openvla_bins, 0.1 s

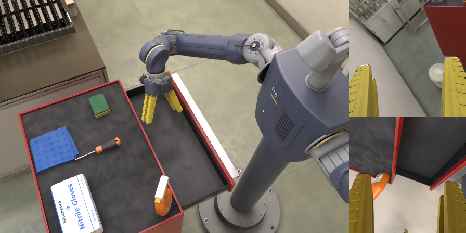R -45 2 1168, 11 90 42, 82 -32 48, 110. L 411 519 731, -92 28 27, 8 -53 84, 110. Camera 2095, 1 -53 -85

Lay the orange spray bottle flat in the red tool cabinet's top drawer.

124 146 118 130 128 114 255 128 128 128 128 128 128 255
